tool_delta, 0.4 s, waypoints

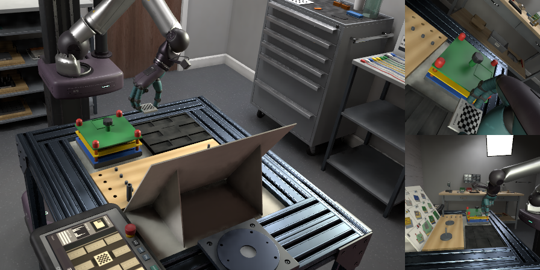R -121 682 1234, 1 100 -1, -84 0 -55, 45, tips 15 15 124, 24 76 126, 6 76 125, -10 42 56, -22 42 51. Base. Camera 1643, 5 53 84, 100 -9 0

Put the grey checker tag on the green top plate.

R477614491500500500485t501512499i499494499m500495499r500500500l500500501 B500500500
